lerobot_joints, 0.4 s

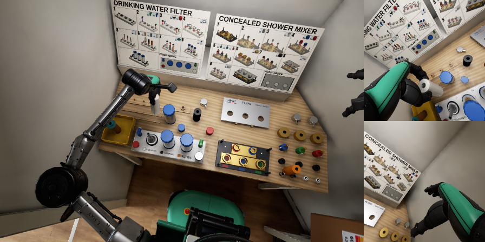R joints -30 138 47 94 94 -53 49, 585 -208 465, 21 0 -98, 98 0 21, 96, tips 15 -12 123, 21 106 124, 4 106 125, -13 107 122, -28 104 102. L joints 118 70 -112 92 88 -72 28, 511 391 276, -25 -3 -97, -96 -10 25, 29, tips 15 -25 124, 24 -68 125, 7 -70 125, -10 -43 56, -22 -41 51. Torso joints 331. Base. Camera 204 191 1023, 30 9 -95, 25 -97 -1
{"right_j1.pos": -30.3, "right_j2.pos": 138.0, "right_j3.pos": 47.5, "right_j4.pos": 94.4, "right_j5.pos": 94.3, "right_j6.pos": -52.9, "right_j7.pos": 48.6, "right_grip.pos": 100, "right_thumb_x.pos": 15.0, "right_thumb_y.pos": -12.0, "right_thumb_z.pos": 123.1, "right_index_x.pos": 21.1, "right_index_y.pos": 105.7, "right_index_z.pos": 124.2, "right_middle_x.pos": 4.0, "right_middle_y.pos": 106.2, "right_middle_z.pos": 125.3, "right_ring_x.pos": -12.5, "right_ring_y.pos": 106.7, "right_ring_z.pos": 121.6, "right_little_x.pos": -28.2, "right_little_y.pos": 104.4, "right_little_z.pos": 102.2, "left_j1.pos": 118.3, "left_j2.pos": 70.4, "left_j3.pos": -112.2, "left_j4.pos": 92.4, "left_j5.pos": 88.0, "left_j6.pos": -71.8, "left_j7.pos": 28.2, "left_grip.pos": 31, "left_thumb_x.pos": 15.4, "left_thumb_y.pos": -24.6, "left_thumb_z.pos": 123.9, "left_index_x.pos": 23.8, "left_index_y.pos": -68.2, "left_index_z.pos": 125.1, "left_middle_x.pos": 6.5, "left_middle_y.pos": -69.7, "left_middle_z.pos": 124.9, "left_ring_x.pos": -10.1, "left_ring_y.pos": -43.3, "left_ring_z.pos": 55.7, "left_little_x.pos": -21.8, "left_little_y.pos": -41.4, "left_little_z.pos": 51.2, "t1.pos": 330.8, "forward.pos": 0.0, "left.pos": 0.0, "turn_left.pos": 0.0}

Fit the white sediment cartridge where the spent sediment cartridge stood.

{"right_j1.pos": -30.4, "right_j2.pos": 138.1, "right_j3.pos": 47.5, "right_j4.pos": 94.3, "right_j5.pos": 94.2, "right_j6.pos": -52.8, "right_j7.pos": 48.6, "right_grip.pos": 100, "right_thumb_x.pos": 14.9, "right_thumb_y.pos": -11.9, "right_thumb_z.pos": 123.1, "right_index_x.pos": 21.1, "right_index_y.pos": 105.6, "right_index_z.pos": 124.3, "right_middle_x.pos": 3.9, "right_middle_y.pos": 106.2, "right_middle_z.pos": 125.3, "right_ring_x.pos": -12.6, "right_ring_y.pos": 106.7, "right_ring_z.pos": 121.6, "right_little_x.pos": -28.2, "right_little_y.pos": 104.3, "right_little_z.pos": 102.2, "left_j1.pos": 118.9, "left_j2.pos": 80.3, "left_j3.pos": -110.8, "left_j4.pos": 101.2, "left_j5.pos": 89.0, "left_j6.pos": -80.0, "left_j7.pos": 24.6, "left_grip.pos": 16, "left_thumb_x.pos": 16.5, "left_thumb_y.pos": -38.8, "left_thumb_z.pos": 120.6, "left_index_x.pos": 22.8, "left_index_y.pos": -61.1, "left_index_z.pos": 123.9, "left_middle_x.pos": 6.3, "left_middle_y.pos": -62.3, "left_middle_z.pos": 122.7, "left_ring_x.pos": -10.2, "left_ring_y.pos": -43.6, "left_ring_z.pos": 55.5, "left_little_x.pos": -21.1, "left_little_y.pos": -40.5, "left_little_z.pos": 52.1, "t1.pos": 330.8, "forward.pos": 0.0, "left.pos": 0.0, "turn_left.pos": 0.0}
